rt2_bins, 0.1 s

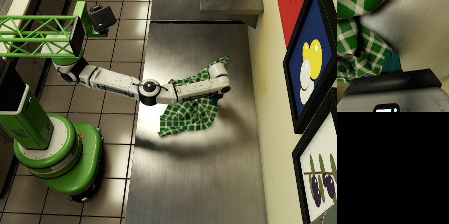R 987 20 913, -1 -1 -100, 87 50 -2, 2. Camera 870 -967 2339, -7 54 -84, 100 6 -5

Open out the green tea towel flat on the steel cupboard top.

0 128 128 134 128 128 128 246
